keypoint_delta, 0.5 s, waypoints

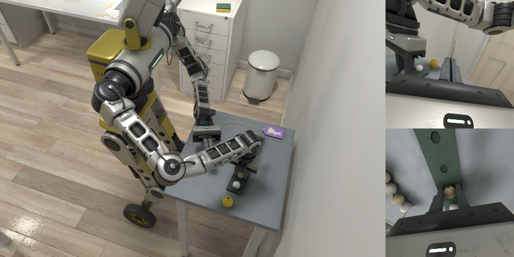R 190 994 593, 0 100 0, 89 0 -45, 29. L 64 905 631, 8 -10 -99, -100 -4 -8, 3. Base. Camera 1021, 0 77 64, 100 0 0

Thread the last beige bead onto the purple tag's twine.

R498491499515501499493501510 L500500500504500500496500500 B500500500
